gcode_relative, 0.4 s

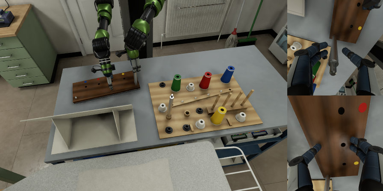R 485 -284 38, 0 0 -100, -100 -1 0, 73, tips 0 -45 145, 12 45 146, -12 46 146. L 523 -135 168, 0 0 -100, -99 -14 0, 36, tips 0 27 145, 12 -27 146, -12 -26 147. Base. Camera 1207 -209 813, -59 10 -80, 21 98 -4

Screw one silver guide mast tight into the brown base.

T1 G91 G1 X0.0 Y0.0 Z0.0 A0.0 B0.0 C0.0 S72.9
T2 G91 G1 X1.1 Y-1.0 Z0.3 A0.1 B0.3 C39.9 S36.3
